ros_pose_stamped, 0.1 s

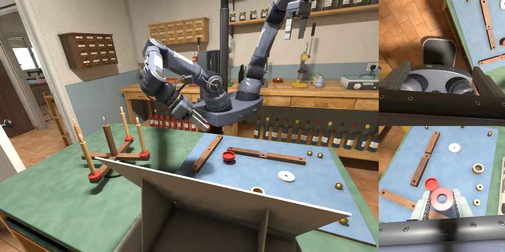R 340 -512 203, 45 54 -71, 77 -64 0, 38. L 378 -8 469, 0 0 -100, 0 -100 0, 110. Base. Camera 766 -880 459, -74 53 -42, 61 79 -7
right_pose: {position: {x: 0.3396, y: -0.5118, z: 0.2030}, orientation: {x: -0.836, y: -0.394, z: -0.346, w: 0.161}}
right_gripper: {position: 0.0381}
left_pose: {position: {x: 0.3776, y: -0.0083, z: 0.4689}, orientation: {x: -1.000, y: 0.000, z: 0.001, w: 0.001}}
left_gripper: {position: 0.1100}
base: {forward: 0.0000, left: 0.0000, turn_left: 0.000}

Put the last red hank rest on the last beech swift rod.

right_pose: {position: {x: 0.3073, y: -0.5471, z: 0.2233}, orientation: {x: -0.878, y: -0.283, z: -0.367, w: 0.118}}
right_gripper: {position: 0.0285}
left_pose: {position: {x: 0.3775, y: -0.0084, z: 0.4689}, orientation: {x: -1.000, y: 0.000, z: 0.001, w: 0.000}}
